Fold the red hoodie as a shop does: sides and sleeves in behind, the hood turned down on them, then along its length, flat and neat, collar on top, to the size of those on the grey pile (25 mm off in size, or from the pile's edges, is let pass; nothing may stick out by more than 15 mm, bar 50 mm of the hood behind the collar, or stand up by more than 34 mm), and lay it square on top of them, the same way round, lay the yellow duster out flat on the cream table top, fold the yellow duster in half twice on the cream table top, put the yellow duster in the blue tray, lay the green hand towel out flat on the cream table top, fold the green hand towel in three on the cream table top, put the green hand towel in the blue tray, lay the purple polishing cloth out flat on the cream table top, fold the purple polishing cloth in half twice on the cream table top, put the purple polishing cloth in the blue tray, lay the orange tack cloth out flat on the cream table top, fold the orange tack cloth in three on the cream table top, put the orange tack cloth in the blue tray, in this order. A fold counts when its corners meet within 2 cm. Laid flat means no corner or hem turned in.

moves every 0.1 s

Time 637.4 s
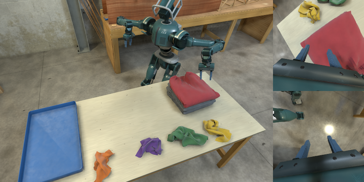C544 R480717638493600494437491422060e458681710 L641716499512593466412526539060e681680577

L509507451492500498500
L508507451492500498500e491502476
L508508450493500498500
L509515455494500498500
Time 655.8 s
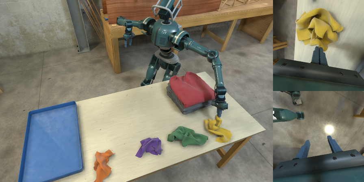C544 R480717638493600494437491422060e458681710 L665763448513592463467540586002e657683538

hold
hold
hold
hold
hold
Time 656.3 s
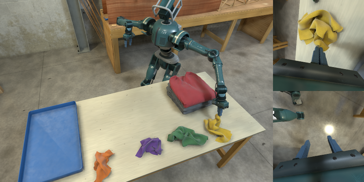C544 R480717638493600494437491422060e458681710 L665762448513592462467540585002e657683539

L497483497499500500500
L494465495497500499500
L494457495496500499500e512494511
L494458496496500499500
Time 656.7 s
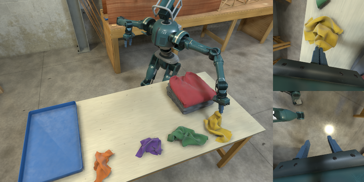C544 R480717638493600494437491422060e458681710 L664752447514590460467543584002e661681542

L495459496496500499500
L495459496496500498500
L494460495496500498500
L494459494496500499500
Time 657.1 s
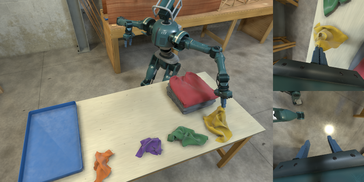C544 R480717638493600494437491422060e458681709 L661731445516587454468549581002e663678545

L494459494497500499500
L495460495497500499500e498503497
L494462497496500499500
L493462499496500499500
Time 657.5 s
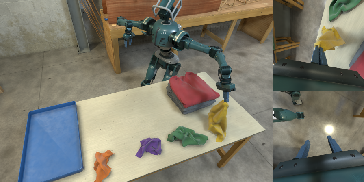C544 R479717638493600494437491422060e458681709 L658713443517584449469554578002e663679544

L493461501497500499500
L493461502497500499500
L493461502497500498500
L493462502497500498500
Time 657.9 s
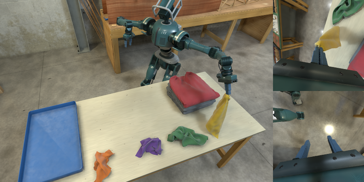C544 R480717638493600494437491422060e458681709 L655695444519582445470558576002e661679542

L492462503497499499500
L491462503497499499500
L491463503497500499500
L492462503496500499500
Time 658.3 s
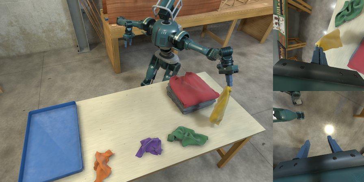C544 R480717638493600494437491422060e458681709 L652680445520579442471561574002e654679536

L493462502496500499500e479495485
L493461501497500499500
L492462501497500498500
L493466502497500498500e481485491
